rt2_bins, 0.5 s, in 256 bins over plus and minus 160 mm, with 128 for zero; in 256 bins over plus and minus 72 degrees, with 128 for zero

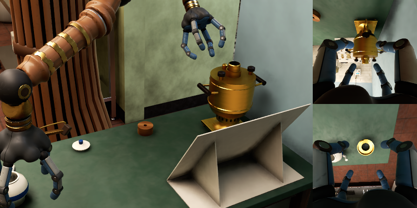R 427 -717 180, 0 0 -100, 18 -98 0, 129, tips 0 -74 179, 74 0 179, 0 75 178, -74 0 179. L 496 191 269, 60 -42 -68, 1 85 -52, 95, tips 0 57 179, 57 0 178, 0 -57 179, -57 0 179. Base. Camera 1138 -1309 908, -44 76 -48, 86 51 3

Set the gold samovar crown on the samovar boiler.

0 130 125 81 128 128 128 101 128 131 128 124 128 128 128 124 128 132 128 128 128 128 128 128 128 128 131 128 128 128 128 128 128 128 128 128 128 128 128 128 128 128
